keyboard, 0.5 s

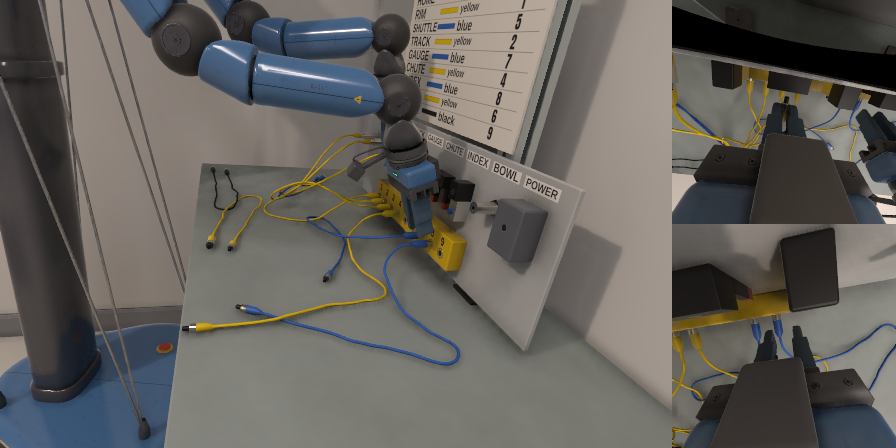R 180 259 669, 36 93 10, 27 0 -96, 25. L 138 173 864, 18 98 5, 25 0 -97, 10. Base. Camera 362, 4 38 92, 99 -12 0

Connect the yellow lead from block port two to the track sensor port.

L> d11 f3 w3 x10
